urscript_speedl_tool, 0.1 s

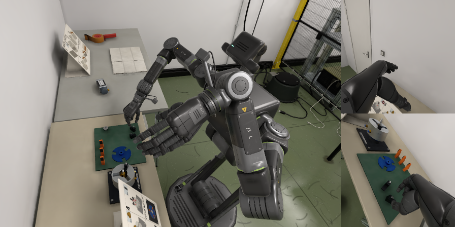R -148 943 933, 0 100 0, -68 0 -73, 15, tips 15 26 124, 15 69 125, 6 43 74, -10 40 66, -21 39 60. L -20 398 379, -76 64 15, 35 20 92, 96, tips 15 12 123, 21 -106 124, 4 -106 125, -13 -107 122, -28 -104 102. Base. Camera 1818, 5 67 74, 100 -7 0

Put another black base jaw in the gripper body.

speedl(in_tool([0.009, 0.004, 0.001, 0.00, 0.00, 0.00]), a=5) # right
rq_move(215) # right
set_thumb([0.000, 0.000, 0.000]) # right
set_index([0.000, 0.000, 0.000]) # right
set_middle([0.000, 0.000, 0.000]) # right
set_ring([0.000, 0.000, 0.000]) # right
set_little([0.000, 0.000, 0.000]) # right
speedl(in_tool([0.000, 0.000, 0.000, 0.00, 0.00, 0.00]), a=5) # left
rq_move(0) # left
set_thumb([0.000, 0.000, 0.000]) # left
set_index([0.000, 0.000, 0.000]) # left
set_middle([0.000, 0.000, 0.000]) # left
set_ring([0.000, 0.000, 0.000]) # left
set_little([0.000, 0.000, 0.000]) # left
set_base([0.000, 0.000, 0.00])
